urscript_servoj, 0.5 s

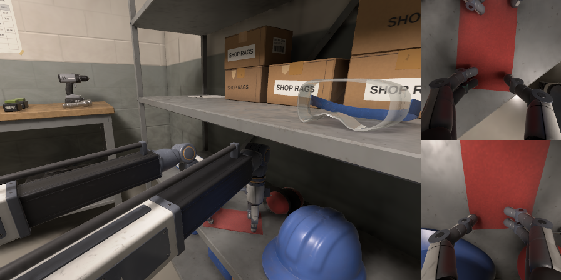R joints 24 94 243 1 -92 -28, 664 -434 568, 2 0 -100, 100 8 2, 45, tips 0 -32 145, 12 31 146, -12 31 147. L joints -33 93 272 14 -76 33, 660 -291 578, 12 -36 -93, -99 -5 -11, 45, tips 0 31 145, 12 -30 146, -12 -30 146. Torso joints 263. Camera 40 -444 1018, 94 24 -26, 24 -97 -1
servoj([0.4104, 1.6324, 0.243, 0.0123, -1.6111, -0.4915]) # right
rq_move(164) # right
set_thumb([0.000, -0.032, 0.145]) # right
set_index([0.012, 0.031, 0.146]) # right
set_middle([-0.012, 0.031, 0.147]) # right
servoj([-0.5711, 1.6186, 0.272, 0.2460, -1.3209, 0.5742]) # left
rq_move(165) # left
set_thumb([0.000, 0.031, 0.145]) # left
set_index([0.012, -0.030, 0.146]) # left
set_middle([-0.012, -0.030, 0.146]) # left
set_torso([0.263])

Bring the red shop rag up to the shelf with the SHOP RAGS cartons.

servoj([0.4112, 1.6285, 0.244, 0.0119, -1.6114, -0.4922]) # right
rq_move(160) # right
set_thumb([0.000, -0.033, 0.145]) # right
set_index([0.012, 0.030, 0.147]) # right
set_middle([-0.012, 0.030, 0.147]) # right
servoj([-0.5711, 1.6052, 0.272, 0.2465, -1.3068, 0.5712]) # left
rq_move(164) # left
set_thumb([0.000, 0.031, 0.146]) # left
